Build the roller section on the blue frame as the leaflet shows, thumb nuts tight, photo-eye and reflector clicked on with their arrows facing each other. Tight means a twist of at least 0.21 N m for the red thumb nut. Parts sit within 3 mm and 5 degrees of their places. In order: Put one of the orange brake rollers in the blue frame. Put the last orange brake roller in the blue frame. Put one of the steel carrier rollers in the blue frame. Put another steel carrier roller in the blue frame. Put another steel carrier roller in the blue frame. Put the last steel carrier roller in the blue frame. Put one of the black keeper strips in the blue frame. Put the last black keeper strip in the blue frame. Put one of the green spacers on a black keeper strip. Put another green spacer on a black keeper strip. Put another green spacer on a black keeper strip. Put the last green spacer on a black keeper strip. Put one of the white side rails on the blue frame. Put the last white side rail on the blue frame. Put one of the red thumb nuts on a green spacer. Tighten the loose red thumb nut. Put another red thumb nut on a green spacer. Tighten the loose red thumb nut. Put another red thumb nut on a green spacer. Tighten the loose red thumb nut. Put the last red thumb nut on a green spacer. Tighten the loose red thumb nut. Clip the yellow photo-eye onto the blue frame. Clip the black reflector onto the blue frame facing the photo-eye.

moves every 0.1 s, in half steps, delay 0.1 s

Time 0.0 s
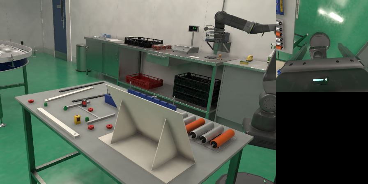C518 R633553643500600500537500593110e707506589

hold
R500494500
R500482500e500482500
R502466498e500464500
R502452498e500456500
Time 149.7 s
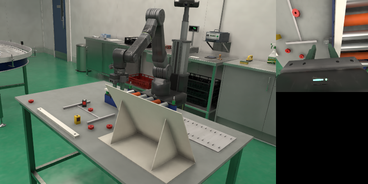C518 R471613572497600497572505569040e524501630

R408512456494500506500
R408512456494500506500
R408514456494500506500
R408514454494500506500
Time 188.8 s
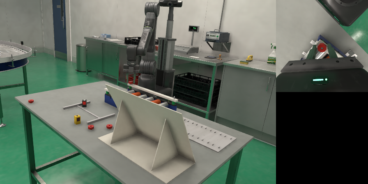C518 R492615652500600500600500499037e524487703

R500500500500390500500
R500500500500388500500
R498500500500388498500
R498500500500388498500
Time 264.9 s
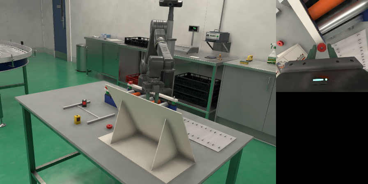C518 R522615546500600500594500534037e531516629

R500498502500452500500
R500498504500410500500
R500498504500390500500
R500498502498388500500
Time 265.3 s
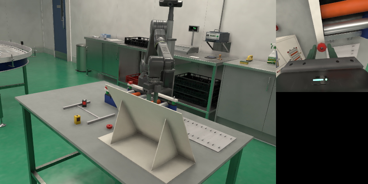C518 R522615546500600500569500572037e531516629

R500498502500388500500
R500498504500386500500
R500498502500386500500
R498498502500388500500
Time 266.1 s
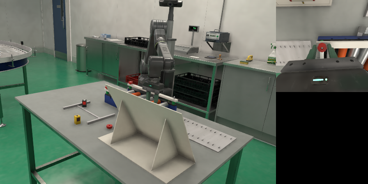C518 R522616546500600500419500558037e531516629

R500498502500386500500
R500498502500388500500
R500498504500388500500
R500498504500388500500
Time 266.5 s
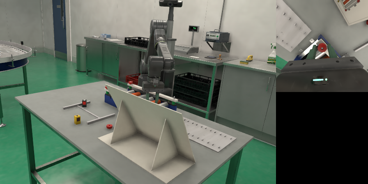C518 R522616546500600500403500477037e531516629

R500498502500388500500
R500498502500386500500
R500498502500386500500
R500496504498388500500
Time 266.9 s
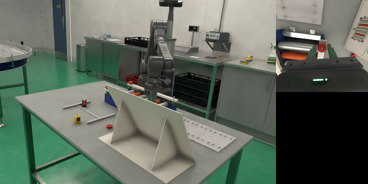C518 R522616546500600500454500411037e531516629

R500498504498388500500
R500498502500394500485
R500498502500434500500
hold
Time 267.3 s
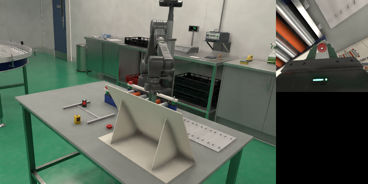C518 R522615546500600500531500405037e531516629

hold
R500498502500500500500
hold
R500498502500508500500
R500498502500548500500
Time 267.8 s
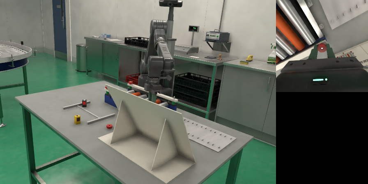C518 R522616546500600500534500406028e531516629

R500498502500590500500
R500498502500608500500
R500498502500612500500
R500498502500614500500
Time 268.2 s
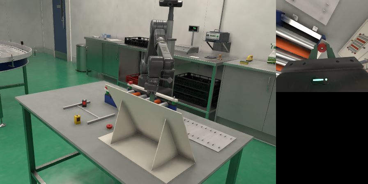C518 R522616546500600500469500405028e531516629

R500498504500614500500
R500498504500612500500
R500496504500612500500
R500496504500614500500
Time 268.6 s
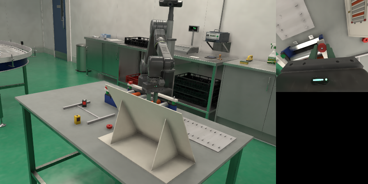C518 R522616546500600500408500461028e531516629

R500496504500614500500
R500496504500612500500
R502496504500612500500
R502496504500612500500
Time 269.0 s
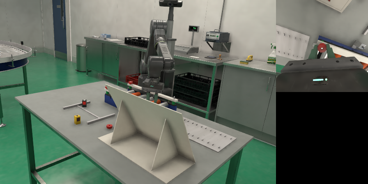C518 R522616546500600500410500544028e531516629

R502496504500612500500
R502496504500614500500
R502496504500614500500
R502496504500612500500
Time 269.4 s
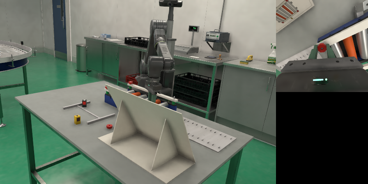C518 R522616546500600500475500597028e531516629

R502496502500612500500
R502496502500614500500
R502496502500614500500
R502496502498612500500
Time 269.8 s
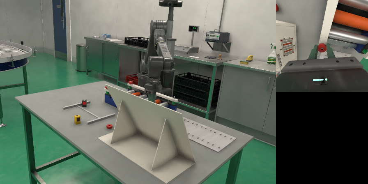C518 R522616546500600500557500582028e531516629

R502496502498604500500
R502496502498566500500
hold
hold
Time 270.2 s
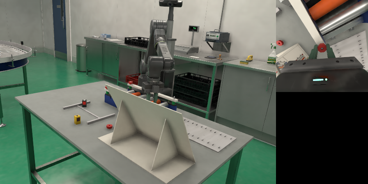C518 R522616546500600500594500535028e531516629

R502496500498500500500
hold
R502496500498500500515
R502496500498500500509
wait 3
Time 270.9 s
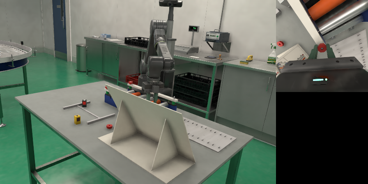C518 R522616546500600500594500534036e531516629

R500496504500498500500
R500498504500490500500
R500498502500452500500
R500498502500410500500
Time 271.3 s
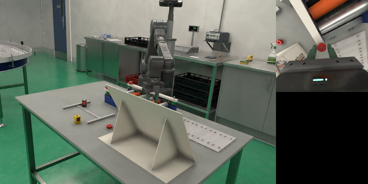C518 R522615546500600500591500542037e531516629

R498498502500392500500
R498498504500388500500
R500498504500386500500
R500498502500386500500
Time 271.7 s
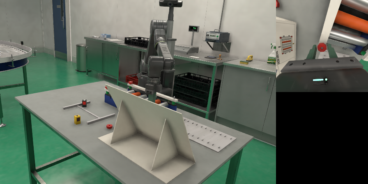C518 R522615546500600500532500595037e531516629

R500498502500388500500
R500498504500388500500
R500498504500388500500
R500498502500388500500
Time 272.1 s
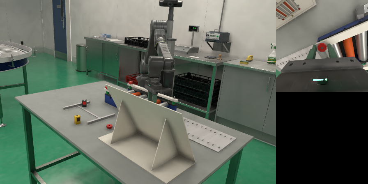C518 R522615546500600500450500586037e531516629

R500498502500386500500
R500498502500386500500
R500498502500388500500
R500498502500388500500
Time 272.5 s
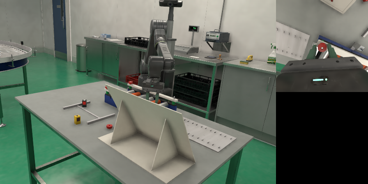C518 R522615546500600500402500518037e531516629

R500498504500388500500
R500498504500388500500
R500498502500386500500
R500498502500386500500
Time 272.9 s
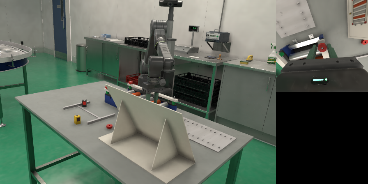C518 R522615546500600500421500438037e531516629

R500498504500388500500
R500498504500388500500
R500498502498386500500
R500498502498394500485
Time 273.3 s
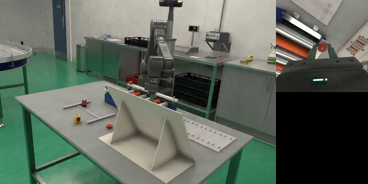C518 R522616546500600500496500400037e531516629

R500496502500436500500
R500498502500478500500
hold
R498498504
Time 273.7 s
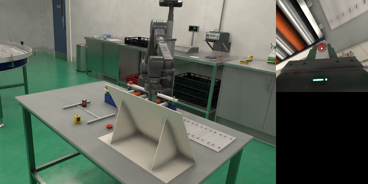C518 R522616546500600500535500406029e531516629

hold
R500496502500508500500
R500496502500548500500
R500496502500590500500
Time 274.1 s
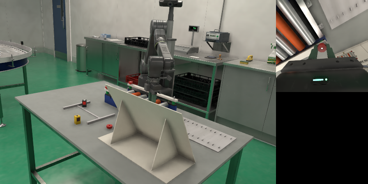C518 R522616546500600500528500404028e531516629

R500496502500610500500
R500496502500612500500
R500496502500612500500
R500496504500614500500
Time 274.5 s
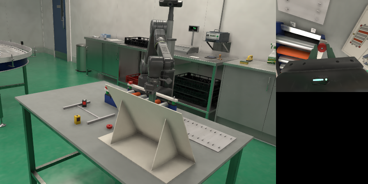C518 R522616546500600500449500414028e531516629

R500496504500614500500
R500496504500612500500
R500496504500612500500
R500496504500614500500
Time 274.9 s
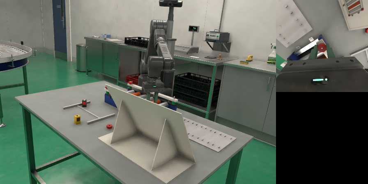C518 R522616546500600500402500482028e531516629

R500496504500614500500
R502496504500612500500
R502496504500612500500
R502496504500614500500
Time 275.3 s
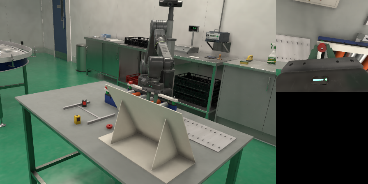C518 R522616546500600500422500562028e531516629

R502496504500614500500
R502496504500612500500
R502496504500612500500
R502496502500614500500
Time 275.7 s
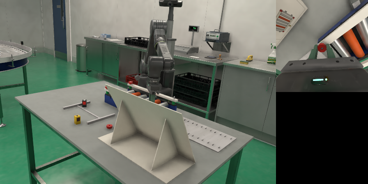C518 R522616546500600500496500600028e531516629

R502496502500614500500
R502496502500612500500
R502496502500612500500
R502496502500606500500
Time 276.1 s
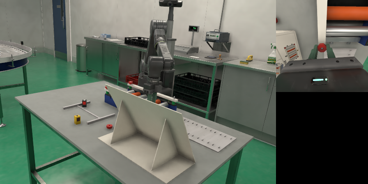C518 R522616546500600500573500569028e531516629

R502496502500566500500
R502494502498524500500
hold
hold
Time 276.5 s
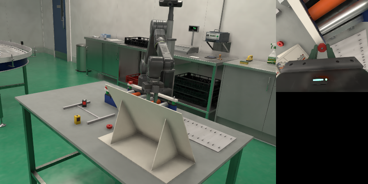C518 R522616546500600500594500534028e531516629

R502494502500498500515
R502494500500498500509
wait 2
R502496502
hold
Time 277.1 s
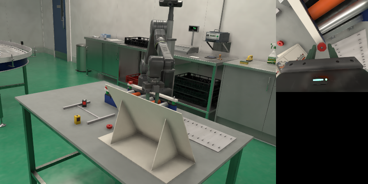C518 R522615546500600500594500534037e531516629

R500498504498492500500
R500498502498452500500
R500498502500410500500
R498498502500390500500
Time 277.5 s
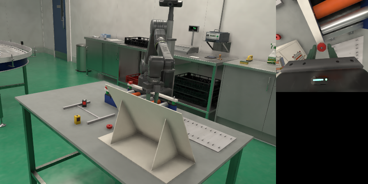C518 R522615546500600500583500556037e531516629

R498498504500388500500
R500498504500388500500
R500498502500386500500
R500498502500386500500
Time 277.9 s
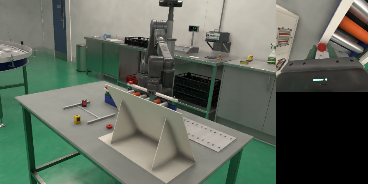C518 R522615546500600500512500599037e531516629

R500498502500388500500
R500498502500388500500
R500498504500388500500
R500498504500388500500
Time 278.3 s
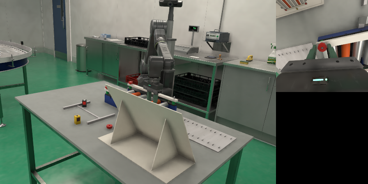C518 R522615546500600500433500574037e531516629

R500498502500386500500
R500498502500386500500
R500498502500388500500
R500498504500388500500
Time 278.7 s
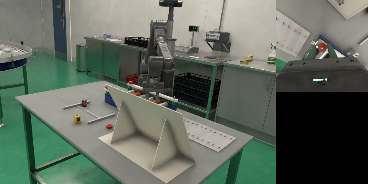C518 R522616546500600500400500498037e531516629

R500498504500388500500
R500498502498386500500
R500498502498386500500
R500498504500388502500
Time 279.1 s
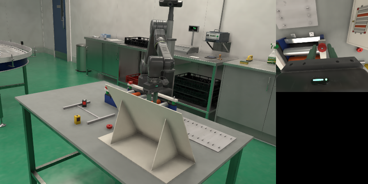C518 R522616546500600500437500423037e531516629

R500498502500388502500
R500498502500388500500
R498498504500394500485
R500496504500434500500
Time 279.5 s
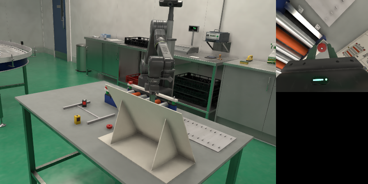C518 R522616546500600500516500401037e531516629

R500496502
R500498502
R500500502500500500500
hold
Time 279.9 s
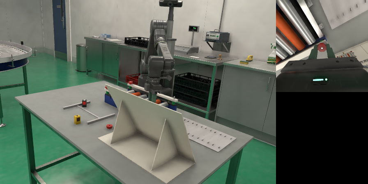C518 R522615546500600500534501406028e531516629

R500500502498508500500
R500500502498548500500
R500500502500590500500
R500498502500608500500
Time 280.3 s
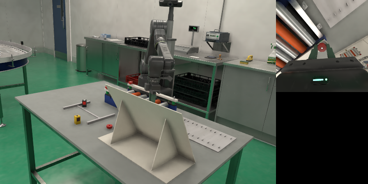C518 R522615546500600500510500401028e531516629

R500498502498612500500
R500498502498614500500
R500498504498614500500
R500498504498612500500
